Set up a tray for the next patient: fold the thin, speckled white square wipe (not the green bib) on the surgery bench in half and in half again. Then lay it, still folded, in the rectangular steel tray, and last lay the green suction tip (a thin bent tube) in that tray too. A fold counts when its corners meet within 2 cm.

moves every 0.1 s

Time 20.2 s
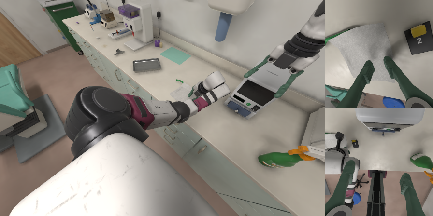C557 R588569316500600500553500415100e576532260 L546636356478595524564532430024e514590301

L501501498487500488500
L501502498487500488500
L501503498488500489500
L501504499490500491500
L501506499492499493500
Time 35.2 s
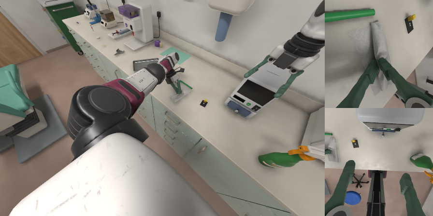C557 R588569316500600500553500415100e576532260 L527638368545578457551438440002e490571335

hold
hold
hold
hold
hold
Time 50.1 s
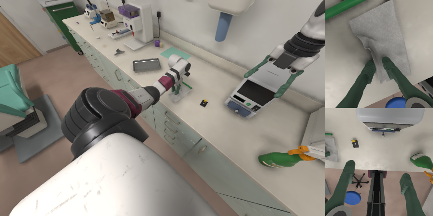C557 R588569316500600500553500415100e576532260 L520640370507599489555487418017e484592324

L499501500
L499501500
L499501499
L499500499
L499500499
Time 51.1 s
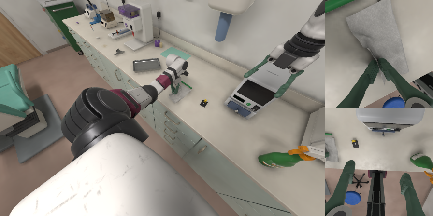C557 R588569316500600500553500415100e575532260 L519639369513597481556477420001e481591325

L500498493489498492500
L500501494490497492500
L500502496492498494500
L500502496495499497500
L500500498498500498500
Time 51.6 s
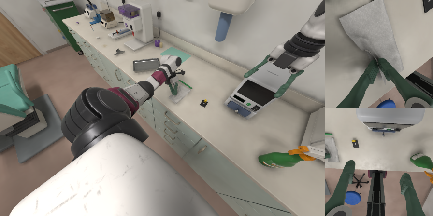C557 R588569316500600500553500415100e576532260 L519639366525591467555458427001e478588328

hold
hold
L500500500
hold
hold
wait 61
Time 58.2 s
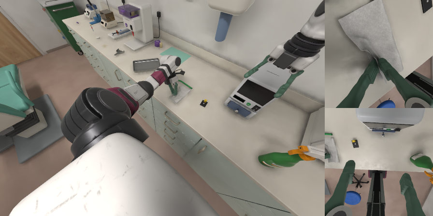C557 R588569316500600500553500415100e576532260 L519639366526591466554458428001e477588328

L503500498
L506500496500500500515
L505499497
L502498499
L500498499
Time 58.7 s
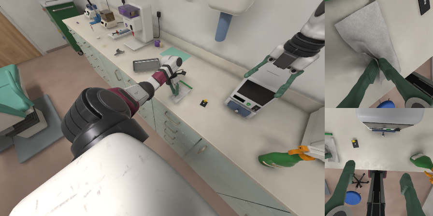C557 R588569316500600500553500415100e575532260 L521639365526591466554458427004e478589328

L500498500
hold
L500498500500499500500
L499494500500496501500
L499489501500492501500
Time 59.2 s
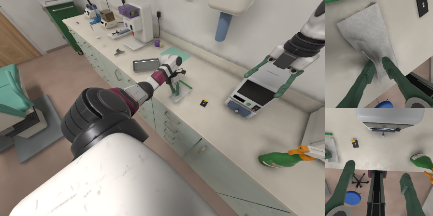C557 R588569316500600500553500415100e575532260 L521637365526591468558458430016e477589328

L499485502500488501500
L500485502500484502500
L501488502500482502500
L503492501500482502503
L504494500499482502500
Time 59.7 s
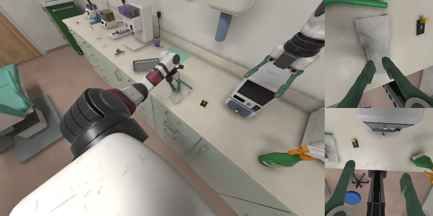C557 R588569316500600500553500415100e576532260 L522630366532592478579461452016e471591327

L504495500499482501504
L504496501500482501500
L504497500500482502500
L505497500500482502500
L504498500500482502503
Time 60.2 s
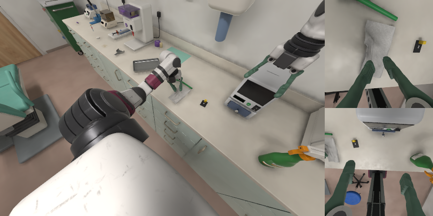C557 R588569316500600500553500415100e576532260 L524628366535593489592464482022e468594325

L504498500500482502500
L505498500500482502500
L505498500500482502500
L504498500501482502504
L504499500500482502500
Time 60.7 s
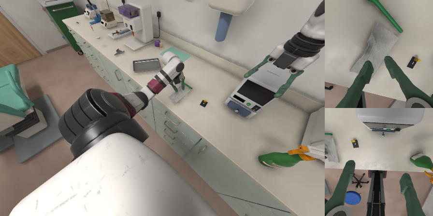C557 R588569316500600500553500415100e576532260 L526627366533594502593467515027e471598321

L504498500500482502500
L504498500500482502500
L504498499500482502503
L504498500500482503500
L504498500501482503500
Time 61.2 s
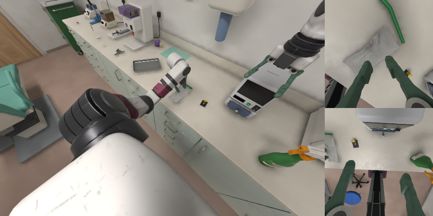C557 R588569316500600500553500415100e576532260 L528626366526596513583471547030e477600317

L504498499501483502500
L503498499500485502500
L502498500500489501500
L502499500500493501500
L501499500500496501500
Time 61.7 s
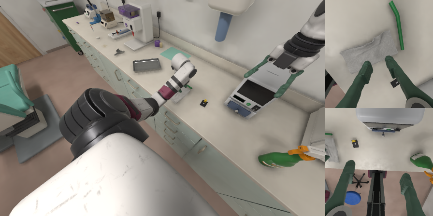C557 R588569316500600500553500415100e576532260 L530625366520596518572473564030e483601314

L500500500500499500500
hold
hold
L499503500499500502500
L499507499497499504503
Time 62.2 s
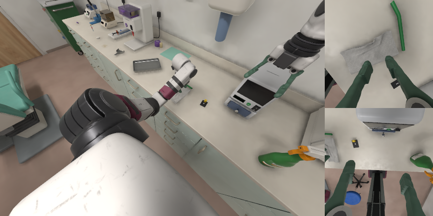C557 R588569316500600500553500415100e576532260 L530626366518597517572475565030e484600314

L499512499494498506500
L499516499492498508500
L499519500491498509500
L498519500491498509500
L498517499494498507500
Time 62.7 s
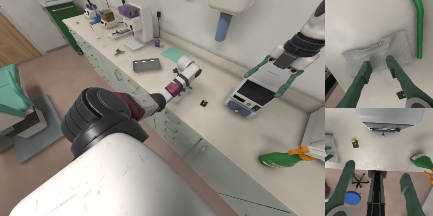C557 R588569316500600500553500415100e575532260 L529636366503600502571497570033e491596317

L499514499497499504500
L499511499
L499508499500500500500
L500505500
hold
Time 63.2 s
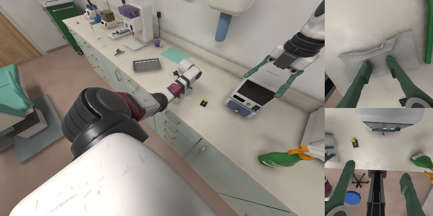C557 R588569316500600500553500415100e576532261 L529640366500600501571499570033e493595317

hold
hold
L499504500500500500490
L499504499500500500490
L499504499499500500490
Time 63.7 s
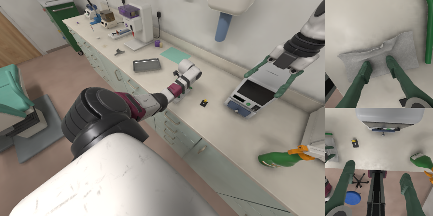C557 R588569316500600500553500415100e576532260 L528640366500600501571500570031e493595317

L498504499
L498504499500499500490
L499504499500499500490
L499504499500500500490
L499503499500500500493
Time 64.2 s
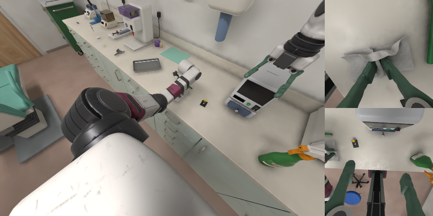C557 R588569316500600500553500415100e576532260 L528640365500600501571500571010e492596316

L498503499499500500494
hold
L498503499500500500500
hold
hold
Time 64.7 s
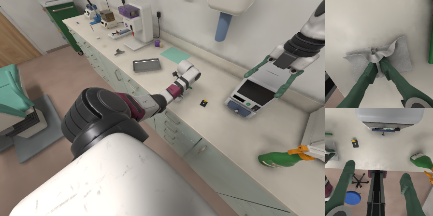C557 R588569316500600500553500415100e576532260 L527641365500600501571499571003e492596316

L499501500
L502496503
L506488507
L509479509501500499500
L510474509502500498500
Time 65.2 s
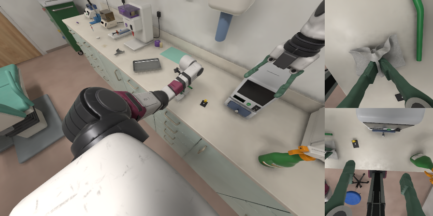C557 R588569316500600500553500415100e576532260 L530636367501600501571499571003e494593318

L511471510504500496500
L512470512506500494500
L512472512508500493500
L510476511509500491500
L506484507510500490500
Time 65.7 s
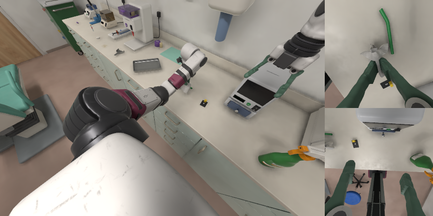C557 R588569316500600500553500415100e575532260 L536619374515598515569479569003e494589321

L501490501510500490500
L499495499506500494500
hold
hold
hold
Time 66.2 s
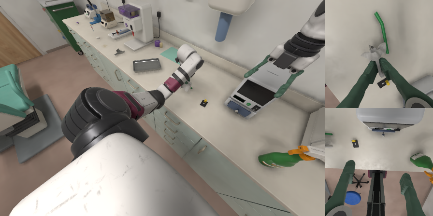C557 R588569316500600500553500415100e576532260 L536618374522595522567469567003e490594320

hold
hold
hold
hold
hold
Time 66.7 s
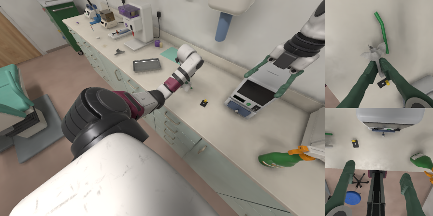C557 R588569316500600500553500415100e576532260 L536618374522595522567469567003e490594320

hold
hold
hold
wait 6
L499505499505500495500
L498511497510500490500
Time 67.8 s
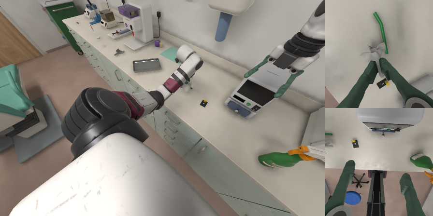C557 R588569316500600500553500415100e575532260 L536618374523595523567468567003e488596318

L494514493512500488500
L490514490513500487500
L487513487512500488500
L485511485511500489500
L484509484509500491500
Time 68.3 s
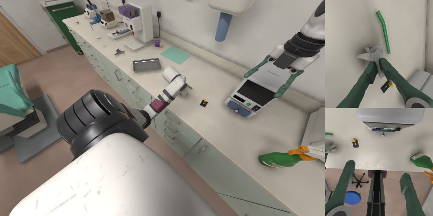C557 R588569316500600500553500415100e576532260 L531626368544578544555437555003e472611301

L484510483506500494500
L484512483
L484514483
L484516484499500501500
L485516485498500501500
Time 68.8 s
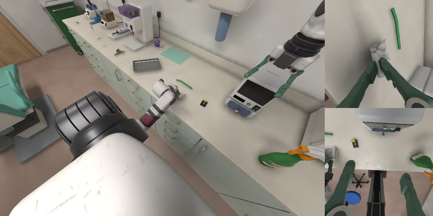C557 R588569316500600500553500415100e576532260 L521633358548573548552432552003e462616286

L487514487498500501500
L490511489498500502500
L492508492498500502500
L494505494498500502500
L497502497
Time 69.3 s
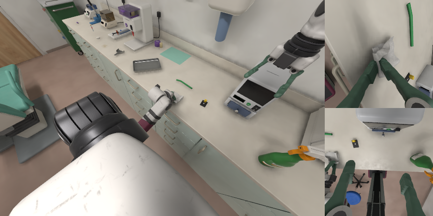C557 R588569316500600500553500415100e576532260 L516638353546576546554436554003e458617281

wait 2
L500500500
L500500499500500500515
L500499499
L500497500
L500496500
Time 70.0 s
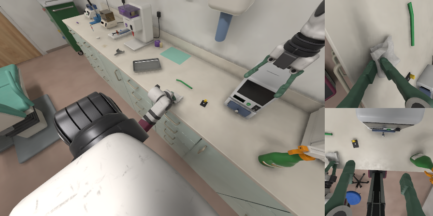C557 R588569316500600500553500415100e576532260 L516638353545577545554436554011e458617281

L500497500
hold
L500498500
L498491498500500501500
L497483497499499503506
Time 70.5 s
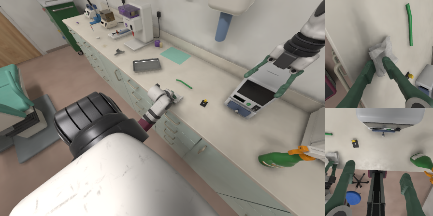C557 R588569316500600500553500415100e576532260 L515635352545577545555436554018e458617281

L500480499498498507500
L503481502497497511513
L506486504496496514500
L508491506496495515518
L508494506496496514500
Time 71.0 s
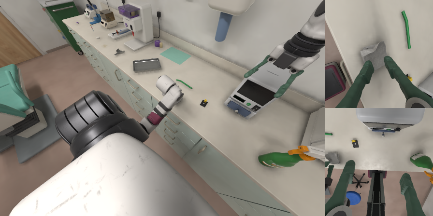C557 R588569316500600500553500415100e576532260 L517627354525587543562451561030e474615290

L506495505497497511508
L504496503498497508500
L503497502499498505500
L501498501499499503500
hold
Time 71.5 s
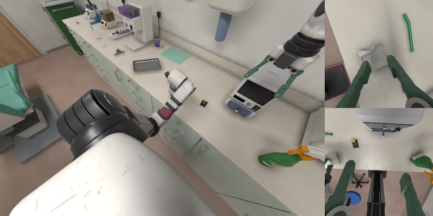C557 R588569316500600500553500415100e576532260 L519625355511591540565463566038e484611295

L500500500
hold
L500501500500501500462
L499502500498502500500
L499505501496503500500
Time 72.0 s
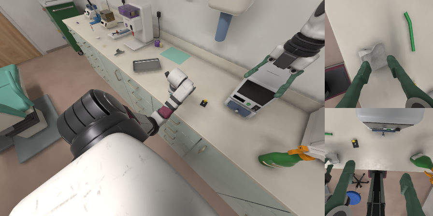C557 R588569316500600500553500415100e576532260 L519626356512592538567464565037e483611295

L499508502493505500500
L498511502491508500500
L498512503489509499500
L497513503488509500500
L497515502488508502500
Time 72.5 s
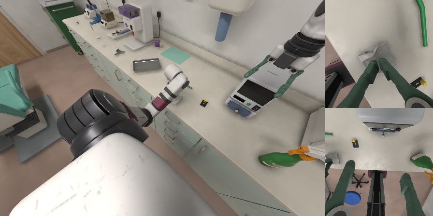C557 R588569316500600500553500415100e576532260 L518632357515597518577477560000e476608305

L496516501489506504500
L495513503492504505500
L494509505495501505500
L493506506497500504500
L492505507498500503500
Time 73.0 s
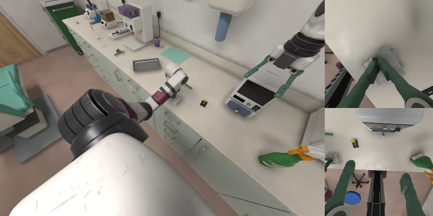C557 R588569316500600500553500415100e575532260 L515638360507600505581492559000e475605311

L493506505498500502500
L496506503498500502500
L498504502
hold
hold
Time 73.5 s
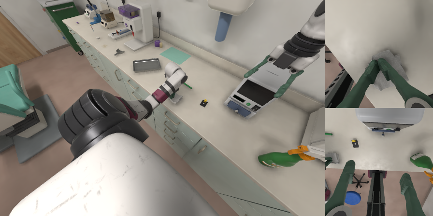C557 R588569316500600500553500415100e576532260 L513640361504600503581495559000e475604313

hold
L500502500499500501500
L500503500499500503510
L501502500499500502509
L502502501499500501517
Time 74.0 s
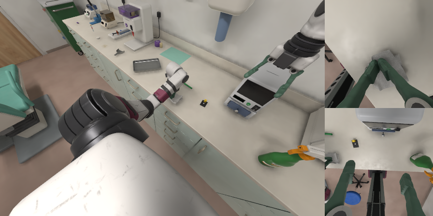C557 R588569316500600500553500415100e576532260 L514640361502600501581498559000e477603314

L503502503
L504501503499500501526
L504502502
L503503502500500500523
L503503502500500500500
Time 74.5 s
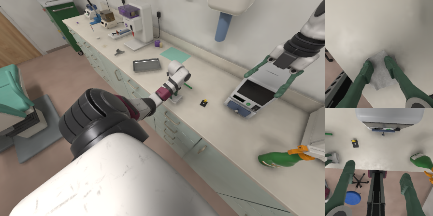C557 R588569316500600500553500415100e576532260 L515640363501600501581499559031e480601315

L504503503500500500517
L504504503
L503504502499500501514
L503504502
L504504503
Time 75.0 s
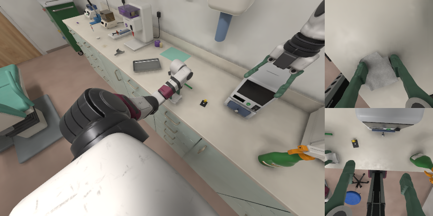C557 R588569316500600500553500415100e576532260 L518640365500600500581500559053e483599316

L503504502
L503504502
hold
hold
hold
L501497500
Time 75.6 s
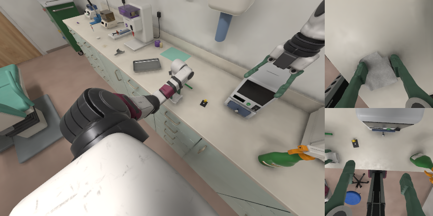C557 R588569316500600500553500415100e576532261 L518640365499600500581501559053e484599317

L500491502
L499490510502500498500
L499492516503500497500
L499496516502500497500
L499498512501500497500
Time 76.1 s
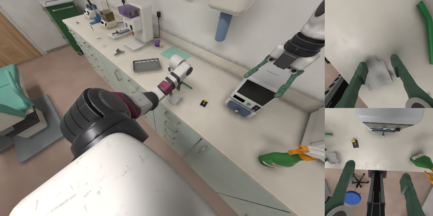C557 R588569316500600500553500415100e576532260 L518636370502600502581497559052e482596320

L500499507
hold
hold
hold
hold
hold
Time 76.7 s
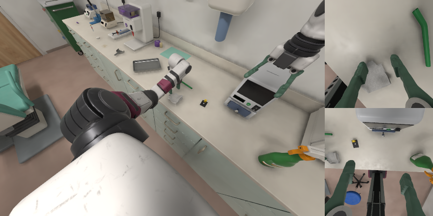C557 R588569316500600500553500415100e576532260 L518636372505600503581495558052e482595321

L501505500
L502509501
L502508501
L502506500
L501505500
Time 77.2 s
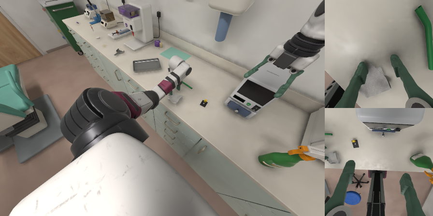C557 R588569316500600500553500415100e576532260 L519639372504600503581495558052e483595320

L500503500
L501503500
L501503501500501500500
L503503501500502500500
L506503501501504500500
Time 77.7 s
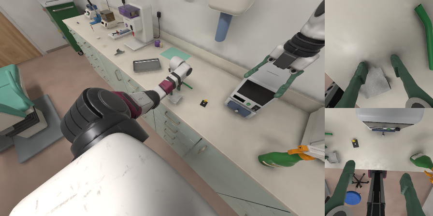C557 R588569316500600500553500415100e576532260 L520640373504600503582495557053e485595321

L507503501501505500500
L507503501500505499500
L507503502500505499500
L506503502500505499500
L504503501
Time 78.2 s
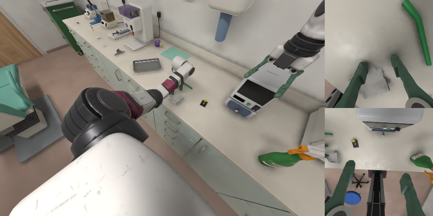C557 R588569316500600500553500415100e576532260 L523640374504600503587495549053e488593321

hold
hold
hold
L501492500500501500500
L501483500500503500497
L502484499500508499500
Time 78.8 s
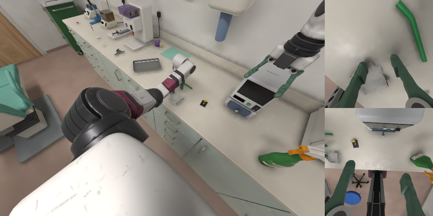C557 R588569316500600500553500415100e576532260 L523636373504600502588495547052e487593321

L502490497500514499495
L502494496500516500500
L502497496500517500500
L503498496500518500500
L503499497500517500496
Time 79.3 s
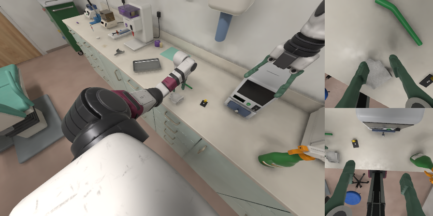C557 R588569316500600500553500415100e576532260 L524633372505600501598494522047e488592322

L503500497500517500500
L502500496500517500497
L502499496500517500500
L502499496500517500500
L503500496500517500500
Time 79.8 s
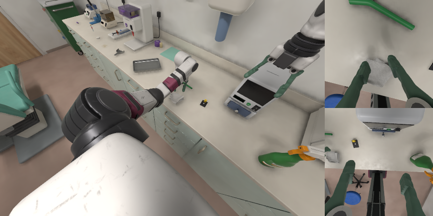C557 R588569316500600500553500415100e576532260 L526632369505600499599495485041e489593321

L503500497500517499496
L502500497500517499500
L502500497500517500497
L502500496500517500500
L502499496500517500500
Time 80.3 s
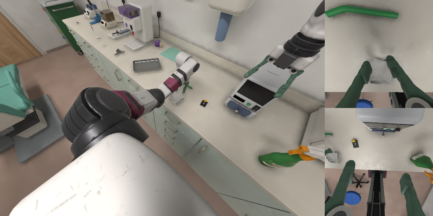C557 R588569316500600500553500415100e576532260 L527633368506600497588494453034e490593321

L503500496500517500500
L503500496500517500496
L502500496500517500500
L502500497500517500500
L502500497500516500500
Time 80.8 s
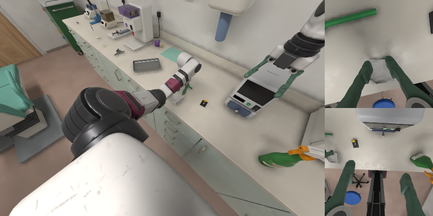C557 R588569316500600500553500415100e576532260 L529633366504600496568494427030e491592320

L502499497500514500500
L502499498500510500500
L501500498500506500497
hold
hold
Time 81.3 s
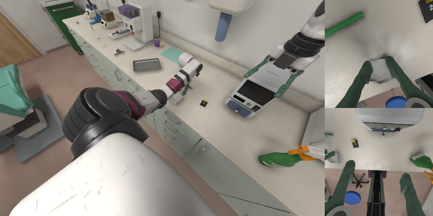C557 R588569316500600500553500415100e576532260 L529632365503600495555494416030e492592319

L500500500500500500500
hold
hold
hold
L499507500
L498514500
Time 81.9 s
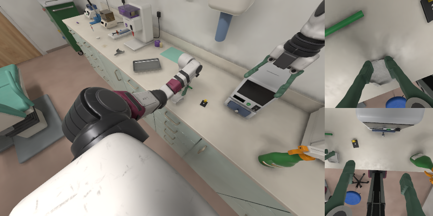C557 R588569316500600500553500415100e576532260 L529635365503600495555494416027e492593319

L498514500
L499511500
L499509500
L500507500
L500504500
